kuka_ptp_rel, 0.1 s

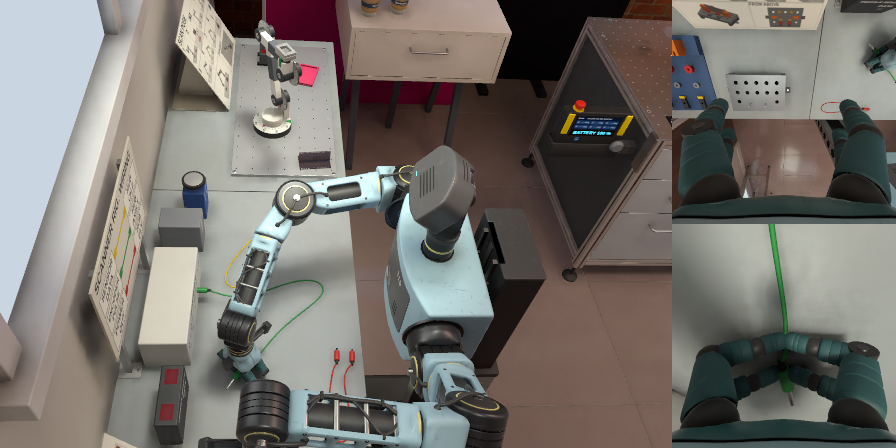R joints 93 -6 -118 69 106 -68 -66, 451 61 -9, -5 -5 -100, -72 69 0, 0, tips 19 -4 109, 19 7 109, -19 11 106, -19 -12 106. L joints -1 135 11 84 135 -101 94, 397 428 387, 0 0 -100, 0 -100 0, 112, tips 19 66 131, 19 -66 131, -19 -66 131, -19 66 131. Torso joints 702. Base. Camera 390 742 1358, -11 -64 -76, -99 6 9

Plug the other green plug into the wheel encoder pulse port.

R: PTP_REL {A1 1.01, A2 1.03, A3 0.48, A4 1.64, A5 0.10, A6 -0.41, A7 0.43}
L: PTP_REL {A1 0.14, A2 -0.03, A3 -0.04, A4 0.10, A5 -0.02, A6 -0.01, A7 0.04}
